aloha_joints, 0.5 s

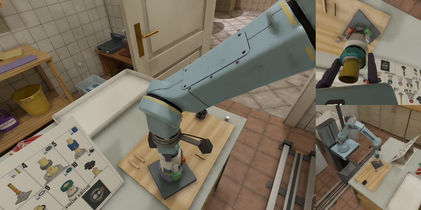R joints -9 32 8 99 -20 57 -28, 561 125 193, 0 0 -100, -52 85 0, 67. Torso joints 555. Camera 411 306 603, 50 -54 -68, -79 -61 -9
[-0.151, 0.562, 0.132, 1.734, -0.354, 0.991, -0.494, 0.93, 0.555]

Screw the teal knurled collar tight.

[-0.023, 0.545, 0.276, 1.788, -0.446, 0.972, -0.989, 0.93, 0.555]
